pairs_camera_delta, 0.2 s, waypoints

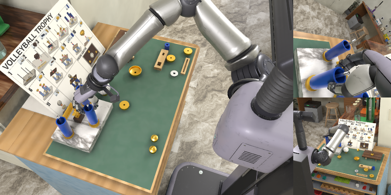R -201 39 848, 1 56 83, -96 23 -15, 27, tips 12 18 104, 20 57 106, 5 57 106, -8 36 47. Base. Camera 866, -1 -56 -83

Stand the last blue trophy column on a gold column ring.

position x=+1 y=+2 z=+2 grip=-15 thumb thumb_x=+0 thumb_y=+11 thumb_z=-2 index index_x=-1 index_y=-7 index_z=-2 middle middle_x=+0 middle_y=-5 middle_z=-2 ring ring_x=+0 ring_y=+0 ring_z=+0 | base forward=+0 left=+0 turn_left=+0.0
